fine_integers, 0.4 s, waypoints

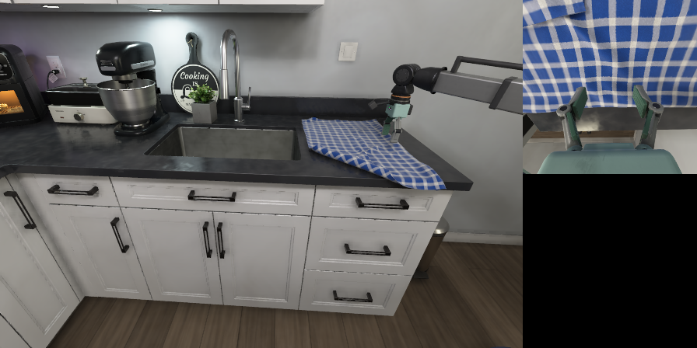R 591 494 971, -1 0 -100, 100 0 -1, 75. Base. Camera -341 946 1314, 87 5 -50, 6 -100 1
59143,49380,97055,-22164,-22193,31,7511,0,0,0

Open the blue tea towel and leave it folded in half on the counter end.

67834,49234,93503,-22207,-22217,-32,7509,5,-12,1
